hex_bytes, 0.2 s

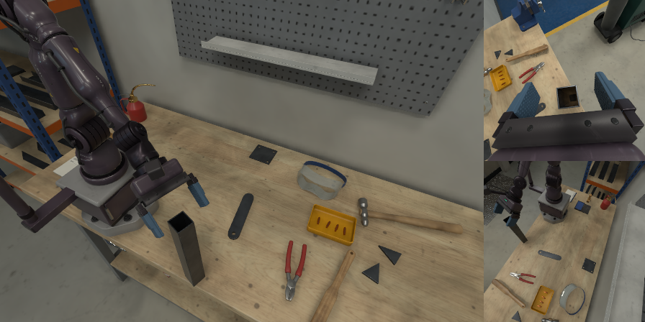R -116 448 302, 53 63 -57, -73 0 -69, 94. Camera 753, 1 70 71, 100 -1 0

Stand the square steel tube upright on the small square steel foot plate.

71E80286A8077B0805000
